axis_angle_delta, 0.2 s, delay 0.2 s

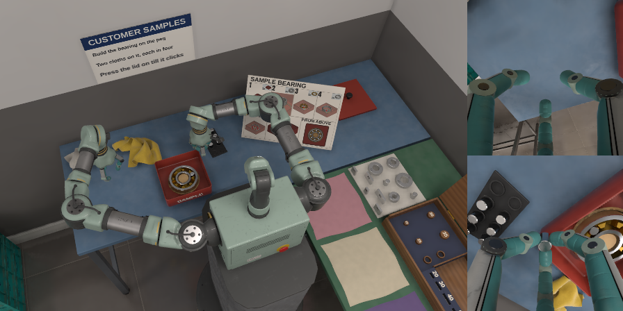R 497 52 99, 1 -1 -100, -35 94 -1, 14, tips 0 -15 146, 13 7 145, -13 8 146. L 485 438 165, 0 0 -100, 12 -99 0, 45, tips 0 30 147, 27 -15 146, -26 -15 147. Base. Camera -448 269 1560, 50 -19 -84, -35 -94 1

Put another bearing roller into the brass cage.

right position: -3.0 7.3 -0.3; rotation: 1.00 -0.06 0.01 0.1; gripper: 0.0; thumb: 0.0 0.4 -0.2; index: -0.4 -0.2 -0.2; middle: 0.5 -0.3 -0.2
left position: 0.0 0.0 0.0; gripper: 4.4; thumb: 0.0 0.0 0.0; index: 0.0 0.0 0.0; middle: 0.0 0.0 0.0
base: 0.0 0.0 0.0
